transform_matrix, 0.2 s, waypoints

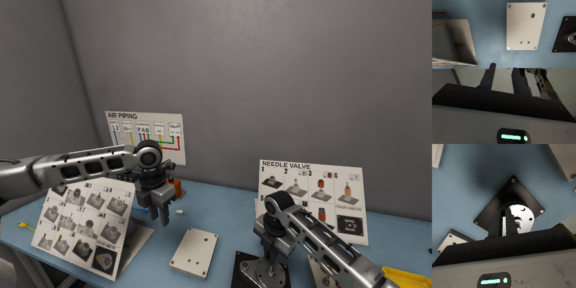R 483 53 70, -1 0 -100, -35 -94 0, 8. L 328 357 213, 0 0 -100, 0 -100 0, 35. Base. Camera 121 46 563, 82 47 -33, 49 -87 0
right matrix: 0.936 -0.353 -0.005 0.483 -0.353 -0.936 -0.002 0.053 -0.004 0.004 -1.000 0.070; gripper: 0.008
left matrix: 1.000 0.000 0.002 0.328 0.000 -1.000 -0.004 0.357 0.002 0.004 -1.000 0.213; gripper: 0.035
base: 0.000 0.000 0.000

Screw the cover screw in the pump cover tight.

right matrix: 0.660 -0.751 0.003 0.483 -0.751 -0.660 0.003 0.053 -0.001 -0.004 -1.000 0.070; gripper: 0.000
